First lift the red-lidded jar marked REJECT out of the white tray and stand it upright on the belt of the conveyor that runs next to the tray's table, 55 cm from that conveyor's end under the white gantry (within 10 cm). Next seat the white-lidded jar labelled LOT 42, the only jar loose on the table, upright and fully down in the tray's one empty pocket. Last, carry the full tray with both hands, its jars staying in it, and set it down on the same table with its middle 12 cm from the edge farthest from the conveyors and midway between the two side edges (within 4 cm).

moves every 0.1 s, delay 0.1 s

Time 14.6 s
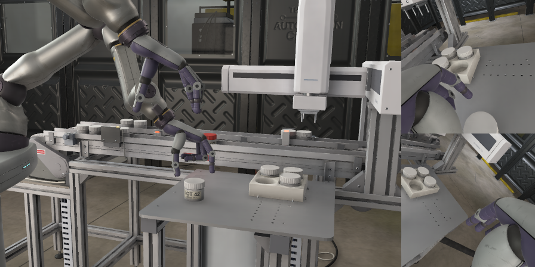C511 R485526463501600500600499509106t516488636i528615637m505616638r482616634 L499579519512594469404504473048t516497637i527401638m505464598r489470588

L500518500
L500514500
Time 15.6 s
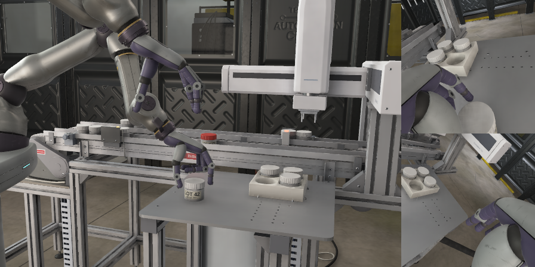C511 R485527463501600500600499509106t516488636i528615637m506616638r482616634 L499586519512594469404504473033t516487637i526411638m506464598r489470588

Lt501497500i500504500m500500499r500500499
Lt501490499i499510498m500502496r500501496
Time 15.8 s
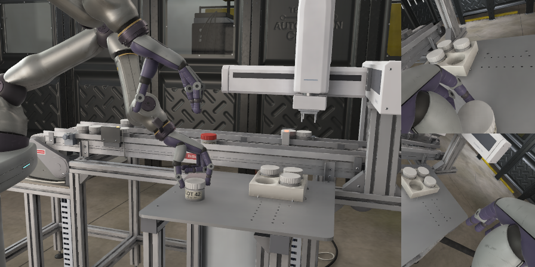C511 R485527463501600500600499509106t516488636i528615637m506616638r482616634 L499586519512594469404504473028t516484637i525415638m505464598r489470588

Lt501483497i498517496m500502495r500502495
Lt501482497i498518496m500502495r500501495
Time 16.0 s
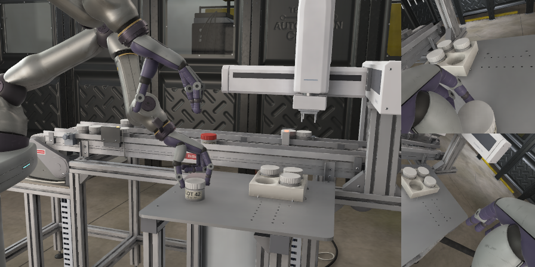C511 R485527463501600500600499509106t516488636i528615637m506616638r482616634 L499586519512594469404504473025t516483637i525417638m505465595r489471585

Lt502479496i498520495m500502495r500501495
L500499500m500502495r500501495
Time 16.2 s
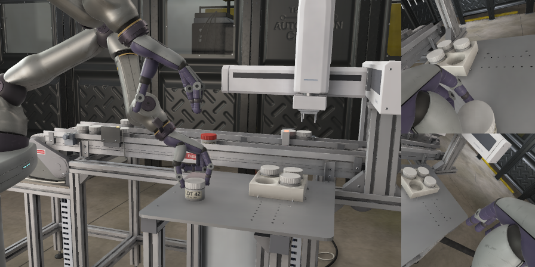C511 R485527463501600500600499509106t516488636i528615637m505616638r482616634 L499586519512594469404504473024t515482637i525417638m505466592r489471582

Lm500502495r500501495
L500498500m500501495r500501495
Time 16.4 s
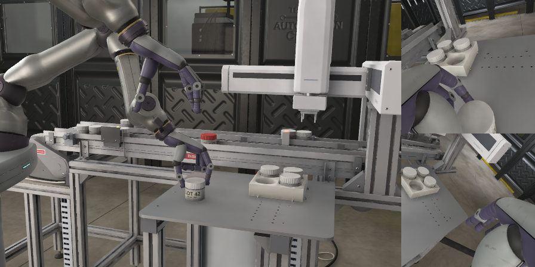C511 R485527463501600500600499509106t516488636i528615637m505616638r482616634 L500586519512594469404504473023t515482637i525417638m506467589r489472579

L500494500t504480497i498520496m500501495r500501495
L500487500m500501495r500500495
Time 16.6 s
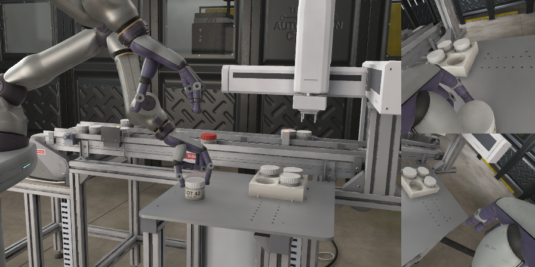C511 R485527463501600500600499509106t516488636i528615637m506616638r482616634 L499585519512594469404504473023t515482637i525417638m505468585r489472575

L500480500m500501495r500500496
L500474500
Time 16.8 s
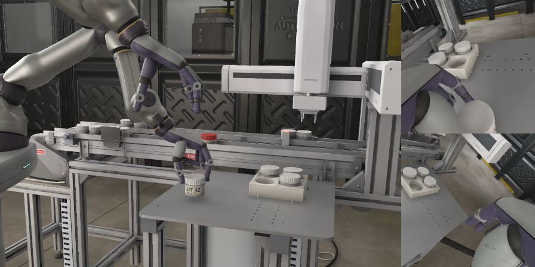C511 R485527463501600500600499509106t516488636i528615637m505616638r482616634 L499581519512594469404504473023t515482637i525417638m505469582r489472572

L500473500t504481497i499519496m500500497r500500498
L500476500t504482497i499518496m500499497
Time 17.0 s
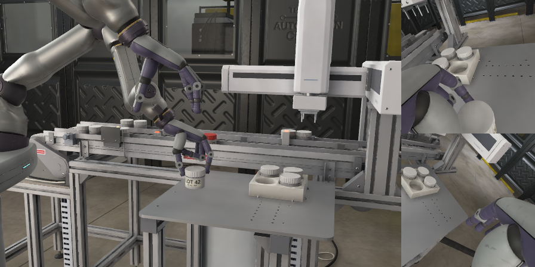C511 R485527463501600500600499509106t516488636i528615637m505616638r482616634 L499576519512594469404504473023t515482637i525417638m506469581r489472571

L500485499t504483497m500499498
Li499517496
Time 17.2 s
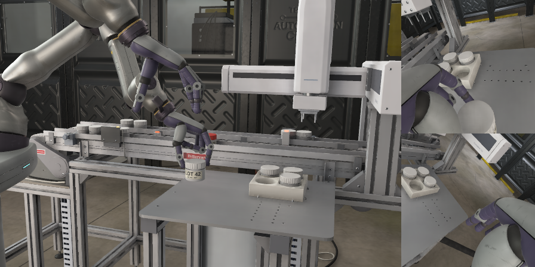C511 R485527463501600500600499509106t516488636i528615637m506616638r482616634 L499571519512594469404504473023t516482637i525417638m505468579r489472570

L500500500t503483497
hold
L502499501t502481497i498518496
